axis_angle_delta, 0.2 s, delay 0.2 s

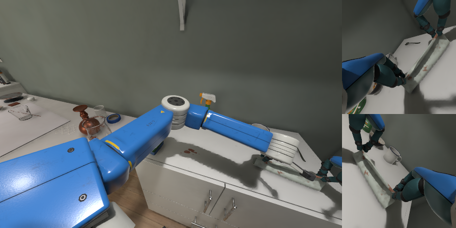R 625 -311 172, 15 7 -99, 89 42 17, 0, tips 14 37 126, 21 49 125, 4 49 125. L 604 -133 172, 17 -3 -98, -97 19 -17, 0, tips 16 -37 126, 21 -52 126, 4 -50 126. Base. Head 33 35. Camera 129 46 610, 69 45 -57, 55 -84 0

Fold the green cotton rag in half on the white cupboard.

right position: -4.3 -0.6 -3.4; rotation: 0.42 -0.91 -0.06 15.4; gripper: 0.0; thumb: 0.2 2.0 -0.7; index: -0.2 -1.0 -0.4; middle: 0.1 -0.3 -0.2
left position: -3.9 -0.4 -3.5; rotation: -0.19 -0.98 -0.06 15.4; thumb: 0.1 -1.7 -0.6; index: -0.2 1.2 -0.5; middle: 0.0 0.5 -0.2
base: 0.0 0.0 0.0
